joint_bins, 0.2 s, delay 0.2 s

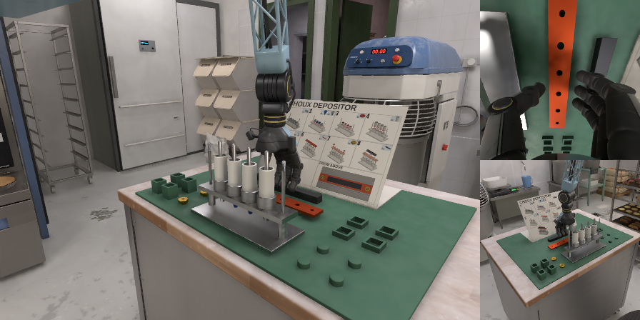R joints -12 69 -1 96 1 14 23, 697 128 961, 3 -1 -100, 98 -19 3, 55, tips 0 -40 176, 30 38 178, 0 38 178, -30 37 178. Torso joints 895. Camera -15 -260 1277, 78 56 -28, 58 -82 -2

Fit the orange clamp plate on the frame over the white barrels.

128 132 128 126 128 126 128 92 128 128 128 128 128 128 128 128 128 128 128 128 128
